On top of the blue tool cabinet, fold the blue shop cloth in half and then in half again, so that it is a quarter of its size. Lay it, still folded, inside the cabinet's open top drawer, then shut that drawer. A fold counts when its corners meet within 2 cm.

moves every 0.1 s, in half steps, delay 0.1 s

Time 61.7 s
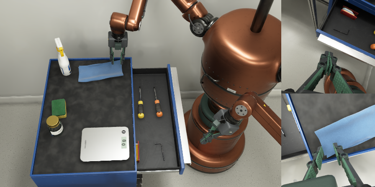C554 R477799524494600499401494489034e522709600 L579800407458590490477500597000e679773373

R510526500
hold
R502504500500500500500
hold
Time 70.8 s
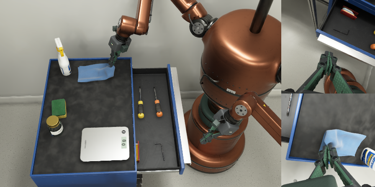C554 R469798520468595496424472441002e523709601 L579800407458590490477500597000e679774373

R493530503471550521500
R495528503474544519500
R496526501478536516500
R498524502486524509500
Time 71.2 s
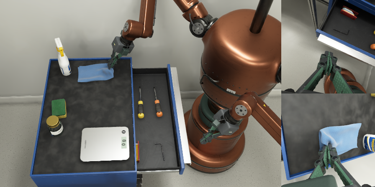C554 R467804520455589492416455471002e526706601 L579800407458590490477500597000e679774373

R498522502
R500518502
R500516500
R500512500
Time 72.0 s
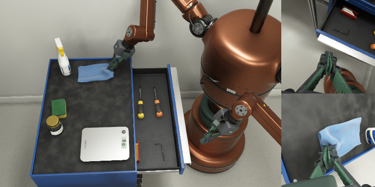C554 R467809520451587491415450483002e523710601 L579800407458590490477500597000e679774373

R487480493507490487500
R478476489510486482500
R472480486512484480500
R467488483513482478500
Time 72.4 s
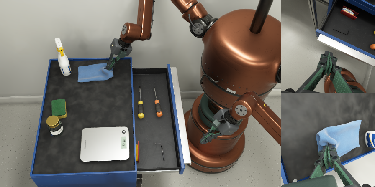C554 R464806519458590492413457476002e522710601 L579800407458590490477500597000e679774373

R465492482513482478500
R466500485513482478500
R470504488512484480500
R478512489512486482500
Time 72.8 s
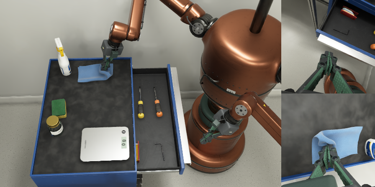C554 R458805516471595495411471464002e513725601 L579800407458590490477500597000e679774373

R484516490509488486500
R493514494506492491500
hold
hold
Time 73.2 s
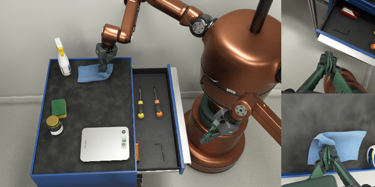C554 R456808515479598498412480457002e506740598 L579800407458590490477500597000e679774373

hold
R500500500
hold
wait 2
R500500500500500500515
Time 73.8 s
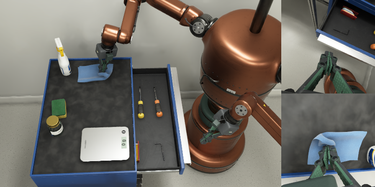C554 R456808515479598499412480457002e506741598 L579800407458590490477500597000e679774373

hold
hold
hold
hold
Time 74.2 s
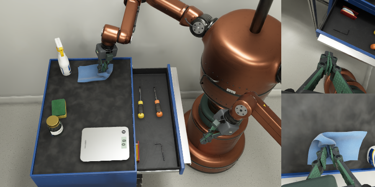C554 R455808515479598499412480457017e506741598 L579800407458590490477500597000e679774373

hold
R502496500
R502490500
R504480501
R508466502
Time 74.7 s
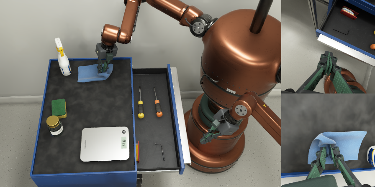C554 R456807515479598499412480457017e506741598 L579800407458590490477500597000e679774373

R511458504501506496505
R514454509500518488500
R516462522498532479511
R518478541497540473500
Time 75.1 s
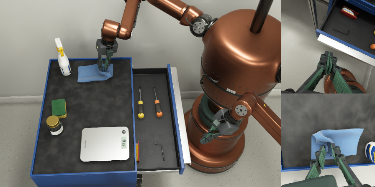C554 R457800516482598500409483462023e506738598 L579800407458590490477500597000e679774373

R519492555497544473507
R519504563497544473500
R515510554499536477500
R510520539499524484500
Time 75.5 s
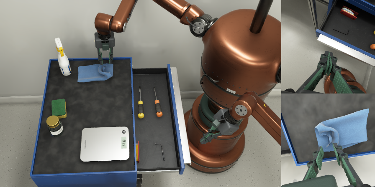C554 R460799525498600501401498487033e509732600 L579800407458590490477500597000e679774373

R506520522
R504514509
hold
hold
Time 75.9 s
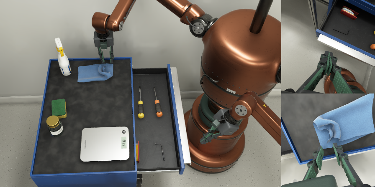C554 R461802529504600500400504494033e512728601 L579800407458590490477500597000e679774373

hold
R500516502
R500532502500502500500
R501540504
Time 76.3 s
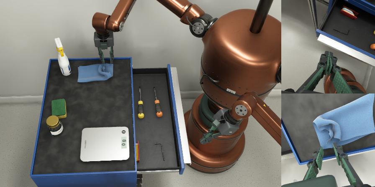C554 R461803529504600500400504494033e512728601 L579800407458590490477500597000e679774373

R500536502
R502528502
R502522500
R500514500
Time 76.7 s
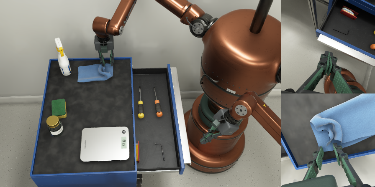C554 R461810529504600501400504495033e511730601 L579800407458590490477500597000e679774373

hold
hold
hold
hold
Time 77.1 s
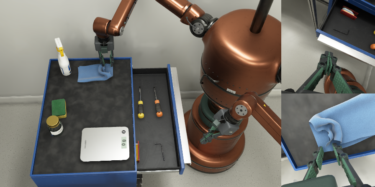C554 R461810529503600500400503495033e511730601 L579800407458590490477500597000e679774373

R504506501500500502500
R504504501499500504500
R504504501499500504500
hold
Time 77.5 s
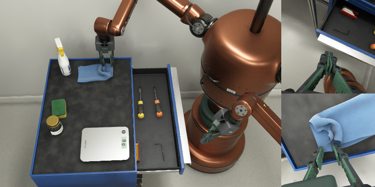C554 R461810529501600500400501495033e512729601 L579800407458590490477500597000e679774373

hold
hold
R502504500500500502500
R502504500499500504497
R504506501
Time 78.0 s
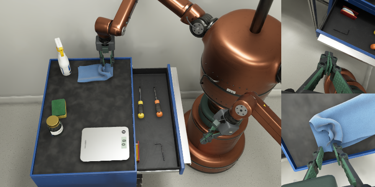C554 R461810529500600500400500495033e512727601 L579800407458590490477500597000e679774373

R504506501500500502492
R504506501
R504506501500500500495
R506506501
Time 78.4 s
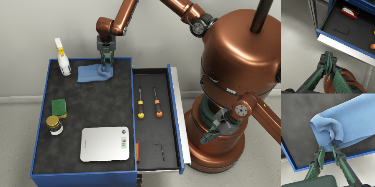C554 R462810529499600500400499495024e513726601 L579800407458590490477500597000e679774373

R506506501500500500495
R508506502
R508504502500500500495
R508504502
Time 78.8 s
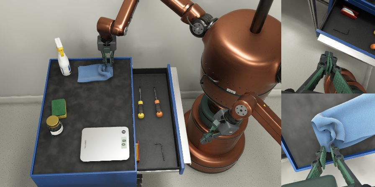C554 R463810529499600500400499495015e514725601 L579800407458590490477500597000e679774373

R508504502500500500493
R510504500500500500494
R510504500
R508502502500500500495
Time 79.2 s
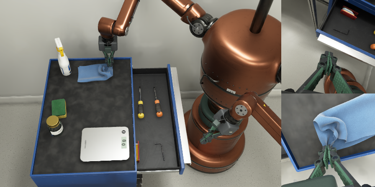C554 R464811529499600500400499495003e514723601 L579800407458590490477500597000e679774373

R508502502
R508502502
R508502500
R510494500
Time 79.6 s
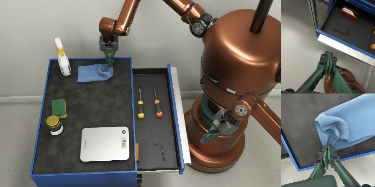C554 R465811529499600500400499495002e515722601 L579800407458590490477500597000e679774373

R512486500500500498500
R514478501
R514476501500500498500
R510484500
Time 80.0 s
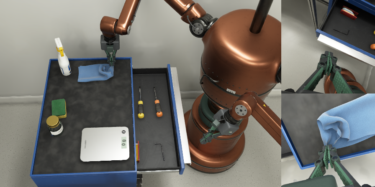C554 R467808530499600500400499495002e516719601 L579800407458590490477500597000e679774373

hold
hold
R500498500
hold
hold
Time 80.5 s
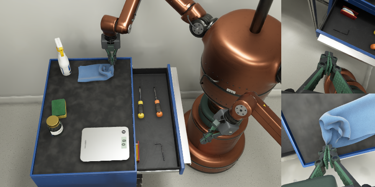C554 R468807529500600500400500495002e517718601 L579800407458590490477500597000e679774373

hold
R514502503
R523504505
R529508506
R525510505500500500524
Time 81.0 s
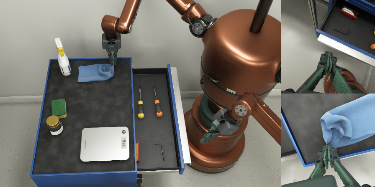C554 R470807530500600500400500495002e518716601 L578800407458590490477500597000e679774373

R518510504
hold
hold
hold
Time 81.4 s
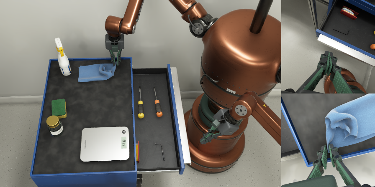C554 R473809531500600500400500495014e520713601 L579800407458590490477500597000e679774373

hold
R500496500
R500474498
R498452500500500500494
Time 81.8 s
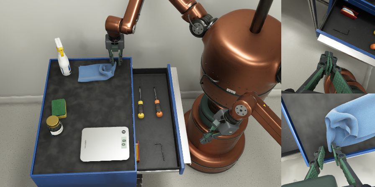C554 R473809531500600500400500495026e520713601 L579800407458590490477500597000e679774373

R490452500
R478468499500500498489
R457494499
R445512499500500498497
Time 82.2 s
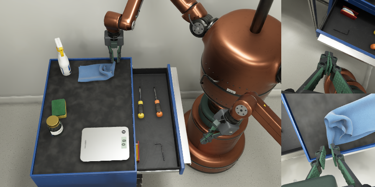C554 R472802530500600500400500495016e521711601 L579800407458590490477500597000e679773373

R451528498500500490500
R469538500501500484500
R486542499501500484500
R494538501
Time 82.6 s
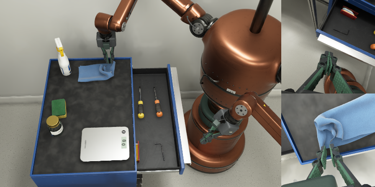C554 R464805530505600500400505495013e513725601 L579800407458590490477500597000e679774373

R500524500
R502512500500500500511
R506504499
R510502500500500500520
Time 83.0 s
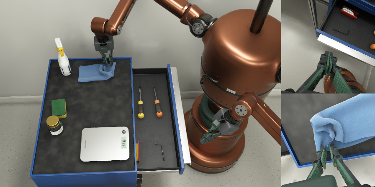C554 R463810530509600500401509495014e510732601 L579800407458590490477500597000e679773373

R514504501
R516504501500500500515
R518504502500500502500
R518506500499500504516
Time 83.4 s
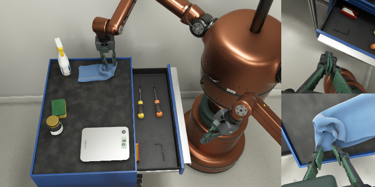C554 R465810530509600500401509495038e511729601 L579800407458590490477500597000e679774373

R518506500499500506500
R518508500501500506516
R520508502501500506500
R518508502499500506500
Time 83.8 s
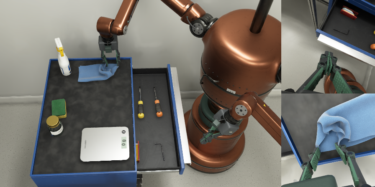C554 R467810530505600500400505495059e514723601 L579800407458590490477500597000e679774373

R514508501499500506500
R510506502499500506500
R506492501
R504476501
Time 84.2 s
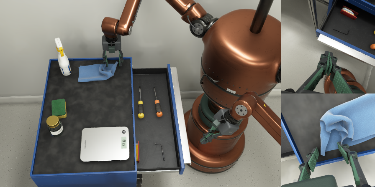C554 R470810530500600500400500495065e517717601 L579800407458590490477500597000e679774373

R502462500
R500454500
R500458500
R500464500
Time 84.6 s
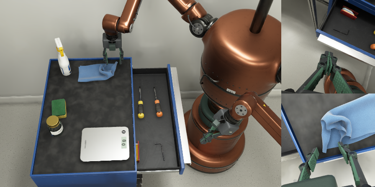C554 R470805530500600500400500495065e519714601 L579800407458590490477500597000e679774373

hold
R502488500
hold
hold
